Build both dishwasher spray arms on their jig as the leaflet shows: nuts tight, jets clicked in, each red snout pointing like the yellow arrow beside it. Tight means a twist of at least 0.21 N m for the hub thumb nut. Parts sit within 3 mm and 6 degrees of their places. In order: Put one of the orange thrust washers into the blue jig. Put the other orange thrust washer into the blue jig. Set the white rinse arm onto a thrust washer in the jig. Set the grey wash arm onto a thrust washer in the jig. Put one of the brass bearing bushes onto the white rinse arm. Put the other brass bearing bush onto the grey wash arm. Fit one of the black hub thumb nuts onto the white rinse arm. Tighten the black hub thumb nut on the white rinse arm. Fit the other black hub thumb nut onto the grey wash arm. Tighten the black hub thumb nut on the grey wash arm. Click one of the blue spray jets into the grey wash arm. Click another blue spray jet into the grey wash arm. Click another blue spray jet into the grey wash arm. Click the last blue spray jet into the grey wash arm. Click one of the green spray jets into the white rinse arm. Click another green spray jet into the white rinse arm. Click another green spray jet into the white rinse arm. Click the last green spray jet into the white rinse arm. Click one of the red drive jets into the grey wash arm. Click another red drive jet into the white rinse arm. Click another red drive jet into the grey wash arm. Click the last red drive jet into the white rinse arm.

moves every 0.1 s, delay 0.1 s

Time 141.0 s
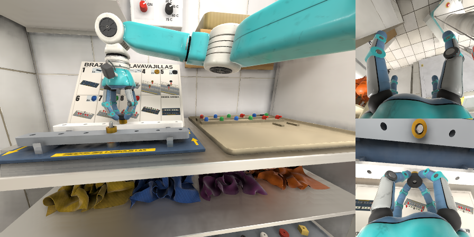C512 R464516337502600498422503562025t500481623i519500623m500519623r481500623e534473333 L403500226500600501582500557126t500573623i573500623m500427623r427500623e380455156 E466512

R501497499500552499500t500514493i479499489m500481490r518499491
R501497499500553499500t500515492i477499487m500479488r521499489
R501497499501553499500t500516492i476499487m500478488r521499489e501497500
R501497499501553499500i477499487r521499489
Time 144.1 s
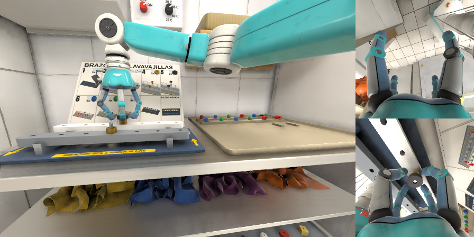C512 R464517337502600497590500543043t500472623i528500623m500528623r472500623e534474333 L403500225500600501582500557126t500573623i573500623m500427623r427500623e380455156 E466512

hold
R500491499
R501485499501500501500
R502486499503500504500
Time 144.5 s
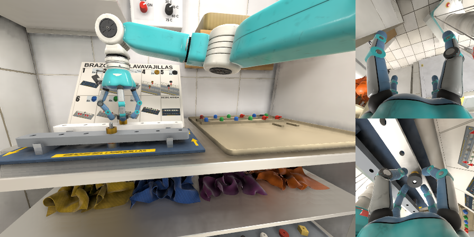C512 R463515337501600497590500543043t500472623i528500623m500528623r472500623e534472333 L403500225500600501582500557126t500573623i573500623m500427623r427500623e380455156 E466512

R503491499505499509500
R506495500508500512500
R510496501509500514500t500495500i505500500m500505500r495500500
R516496502510501515500t500493500i507500500m500507500r493500500
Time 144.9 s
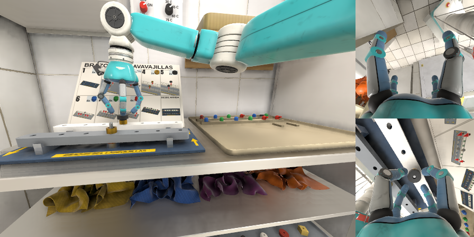C512 R464512337490599505590507544043t500472623i528500623m500528623r472500623e541473336 L403500225500600501583500557126t500573623i573500623m500427623r427500623e380455156 E466512

R523497504510503515500
R533498505509504514500
R541499507508505513500e558515503
R547500509507505510500e557523498
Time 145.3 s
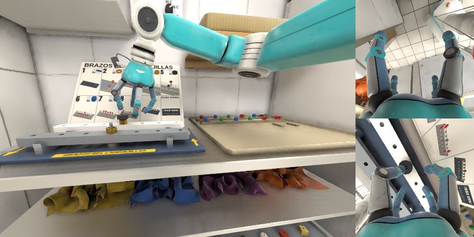C512 R476511340467592522588522542056t500465623i535500623m500534623r465500623e567477340 L403500225500600501582500557126t500573623i573500623m500427623r427500623e380455156 E466512

R551501511505505507500e557522493
R552501512504503504500e559508488
R552503512504501502500e560495482
R552503512505498500500
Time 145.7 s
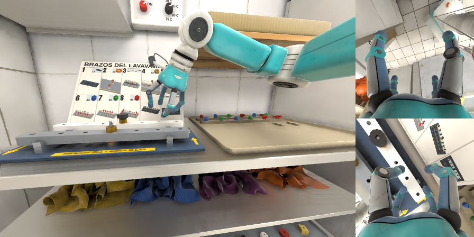C512 R498512345459586531588528539056t500465623i535500623m500535623r465500623e593481334 L403500225500600501582500557126t500573623i573500623m500427623r427500623e380454156 E466512

R551504512505495499500
R550505514505492497500
R549503517506489496500
R545503518507486495500
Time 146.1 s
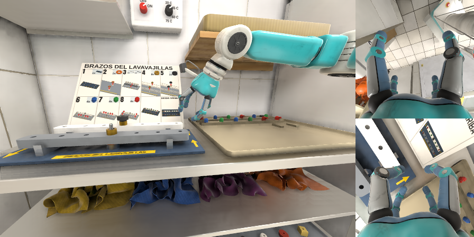C512 R517515350458584534585523547056t500465623i535500623m500535623r465500623e612476324 L403501225500600500582500557126t500573623i573500623m500427623r427500623e380455156 E466512

R541502519508485494500
R536502520508485493500
R531501521508485493500
R527501522508485493500
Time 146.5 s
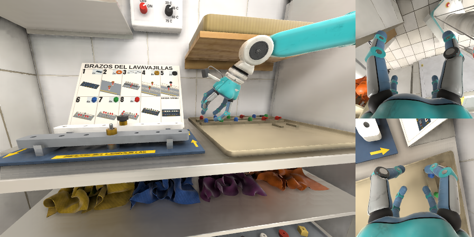C512 R536517359458584534574510566056t500465623i535500623m500535623r465500623e623461311 L403501225500600501582500557126t500573623i573500623m500427623r427500623e380455156 E466512

R524500522509485493500
R522500523509485493500
R521499525509485492500
R520499525509485492500
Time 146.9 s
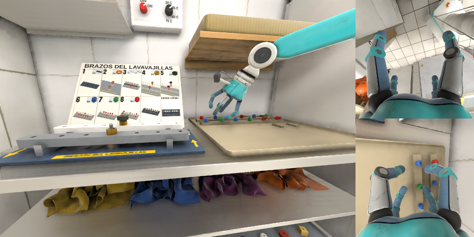C512 R548518370459584536555492583056t500465623i535500623m500535623r465500623e625456307 L403501225500600501583500557126t500573623i573500623m500427623r427500623e380455156 E466512

R520499525509485492500
R519498526509486491500
R519498526510486491500
R519497526510486491500
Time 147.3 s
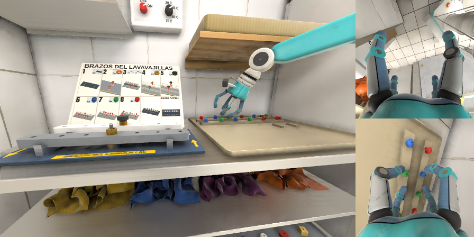C512 R556518382461584538534475591056t500465623i535500623m500535623r465500623e624459309 L403501225500600501583500557126t500573623i573500623m500427623r427500623e380455156 E466512

R520497525510486490500
R520497525510486490500
R521497525510487490500
R524496524510487489500
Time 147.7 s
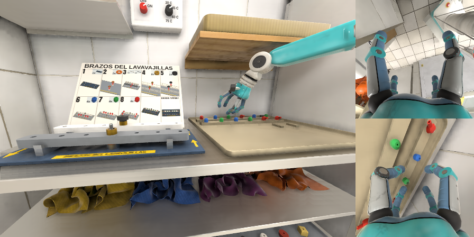C512 R564518392464583541512460591056t500465623i535500623m500535623r465500623e624462311 L403501225500600501582500557126t500573623i573500623m500427623r427500623e380455156 E466512

R526496522510487489500
R529495520511488488500
R533496519511489487500
R538496517510489487500
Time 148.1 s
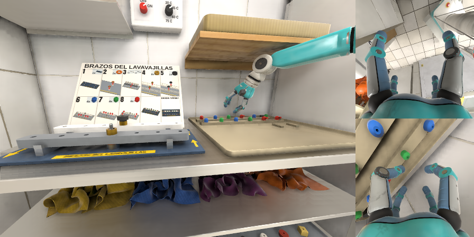C512 R577517403470582549484445582056t500465623i535500623m500535623r465500623e624465312 L403501225500600501582500557126t500573623i573500623m500427623r427500623e380455156 E466512

R542496515510490486500
R547497512509491484500
R550498510506491483500
R550502511502492482500
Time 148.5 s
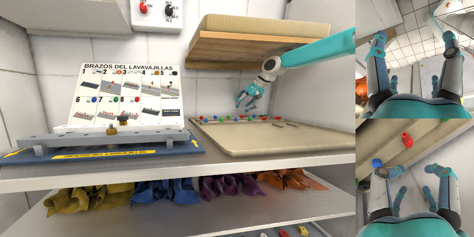C512 R596516410480581555459442570056t500465623i535500623m500535623r465500623e625463310 L403501225500600501582500557126t500573623i573500623m500427623r427500623e380455156 E466512

R548507511498493482500
R541509511494493484500e489520517
R534510510491494485500
R524509509491496488500
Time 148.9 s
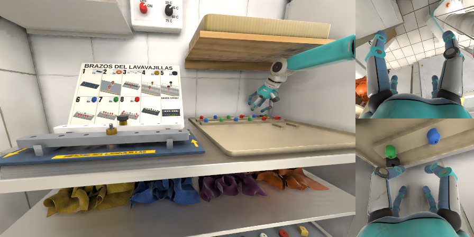C512 R616519414494587549439458567056t500465623i535500623m500535623r465500623e620471317 L403501225500600501583500556126t500573623i573500623m500427623r427500623e380455156 E466512

R515507506492498492500
R507503503496499496500
R502500501499500498500
hold
